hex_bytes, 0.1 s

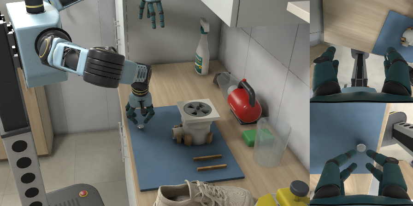R -58 736 1082, -4 98 21, -99 0 -17, 21, tips 19 -19 132, 19 19 131, -19 19 131, -19 -19 131. L -15 444 1361, 0 100 0, 43 0 -90, 112, tips 19 66 131, 19 -66 131, -19 -66 131, -19 66 131. Camera 790, 0 53 85, 100 0 0

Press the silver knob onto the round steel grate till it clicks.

8057FC8188007F1800C9A8007DF8008008218008008208008007E6802800800800800800800000800800800800800800800800800800800800
